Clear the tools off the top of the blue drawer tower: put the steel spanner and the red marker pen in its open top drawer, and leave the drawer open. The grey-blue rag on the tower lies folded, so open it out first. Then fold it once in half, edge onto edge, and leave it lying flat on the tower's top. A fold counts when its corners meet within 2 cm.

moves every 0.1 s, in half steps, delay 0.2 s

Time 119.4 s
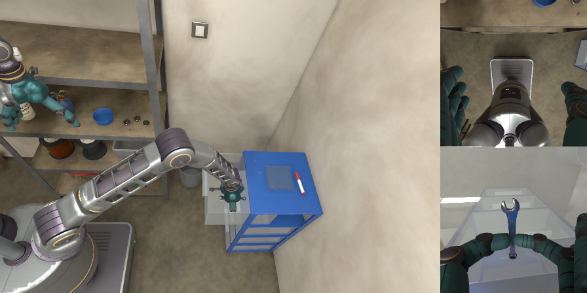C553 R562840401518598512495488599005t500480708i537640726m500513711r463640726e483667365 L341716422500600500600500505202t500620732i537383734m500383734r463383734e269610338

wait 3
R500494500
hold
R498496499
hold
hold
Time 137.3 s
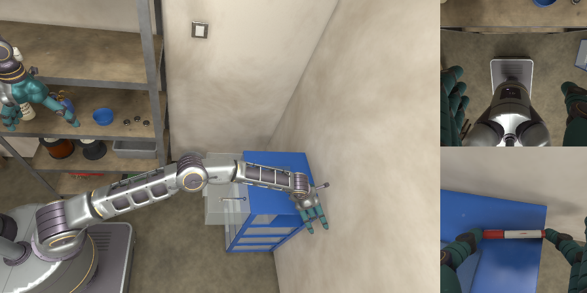C553 R652786378551585517523506403131t500418732i537647720m500577734r463647720e498693357 L341716422500600500600500505202t500620732i537383734m500383734r463383734e269610339

Ri500492505r500490506
Ri500493504r500493504
R497490501i500494503
R496482505
R489474511
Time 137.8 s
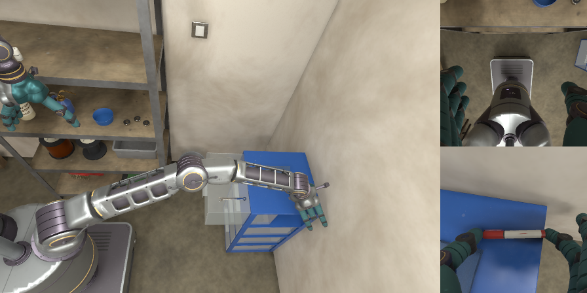C553 R652786378551585517523505403131t500418732i537636727m500577734r463633728e498693357 L341716422500600500600500505202t500620732i537383734m500383734r463383734e269610339

R486470513
R481466518
R479468519
R485480511
R494490504i500499500
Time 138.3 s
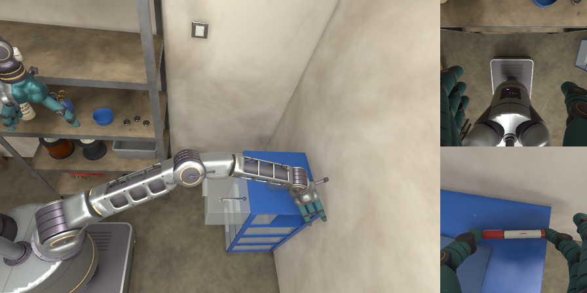C553 R649779383551584517523506403131t500417732i537632728m500577734r463632729e494686361 L341716422500600500600500505202t500620732i537383734m500383734r463383734e269610339

hold
R499496497
hold
R497492497
R497492497
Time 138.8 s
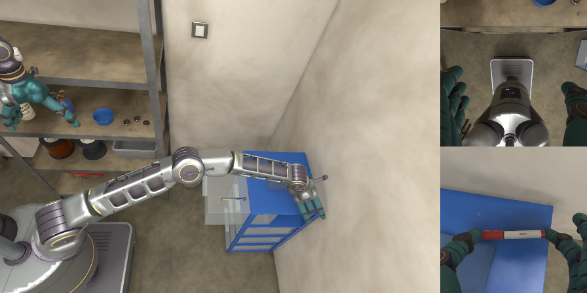C553 R648779384550585517524505403131t500417732i537631729m500577734r463632729e494686361 L341716422500600500600500505202t500620732i537383734m500383734r463383734e269610338

R496492498
hold
R496494498
hold
hold
R463486515498500506500e485488526
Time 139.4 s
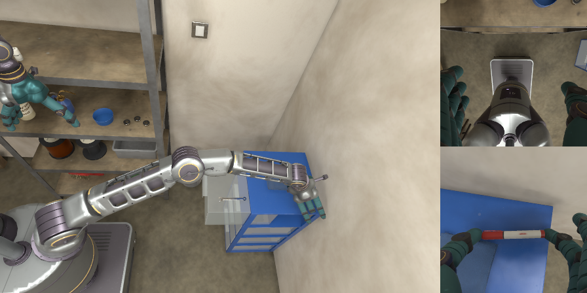C553 R648778384551585517524506403131t500417732i537631729m500576734r463632729e494685361 L341716422500600500600500505202t500620732i537383734m500383734r463383734e269610338

R428476530495502511500
R411468540495504511500
R413470537495504513500 L494498498
R413476535494504515500
R414480533493504517500
